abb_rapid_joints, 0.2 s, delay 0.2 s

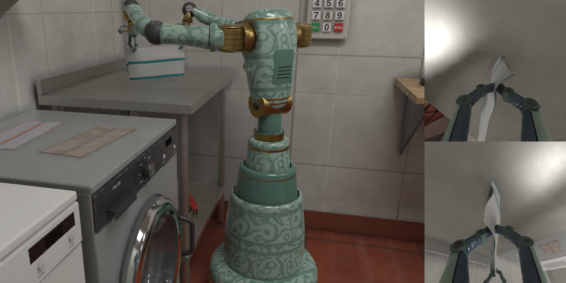R joints 93 -18 -49 41 68 -100 -130, 458 163 1052, -3 33 -94, -100 -8 0, 0, tips 0 -6 93, 0 2 94. L joints 97 56 -68 64 80 -112 -165, 452 383 1052, 0 0 -100, 99 16 0, 0, tips 0 6 94, 0 -3 94. Torso joints 357. Camera -1227 1028 1226, 81 -50 -31, -52 -85 1
T_ROB_R: MoveAbsJ [92.7,-18.4,-48.9,40.7,68.2,-99.7,-130.3], vmax, fine, tool0;
T_ROB_R: g_MoveTo 0.0;
T_ROB_R: Set_thumb [0.0,-5.9,93.1];
T_ROB_R: Set_index [0.0,2.2,93.6];
T_ROB_L: MoveAbsJ [96.9,56.2,-67.6,64.0,79.9,-111.9,-165.0], vmax, fine, tool0;
T_ROB_L: g_MoveTo 0.0;
T_ROB_L: Set_thumb [0.0,5.5,93.6];
T_ROB_L: Set_index [0.0,-3.1,94.0];
Set_torso [356.7];

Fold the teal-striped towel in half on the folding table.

T_ROB_R: MoveAbsJ [92.5,-18.2,-48.9,41.0,68.1,-99.7,-130.3], vmax, fine, tool0;
T_ROB_R: Set_thumb [0.0,11.6,81.9];
T_ROB_R: Set_index [0.0,-23.8,70.8];
T_ROB_L: Set_thumb [0.0,-12.9,80.9];
T_ROB_L: Set_index [0.0,23.7,70.7];
